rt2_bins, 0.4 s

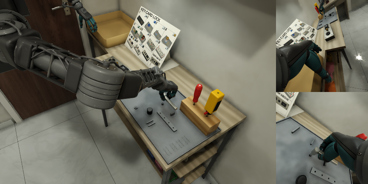R 558 -386 81, 0 0 -100, 100 -1 0, 11, tips 15 34 124, 23 60 125, 7 60 125, -10 42 56. L 453 394 149, 0 0 -100, -42 91 0, 96, tips 15 12 123, 21 -106 124, 4 -106 125, -13 -107 122. Base. Camera 93 -871 783, 37 60 -71, 85 -53 -1

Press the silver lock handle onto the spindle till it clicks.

0 124 154 133 128 127 109 255 128 128 128 128 128 128 128 128 128 128 128 128 128 128 128 128 128 128 0 128 128 128 128 128 128 128 128 128 128 128 128 128 128 128
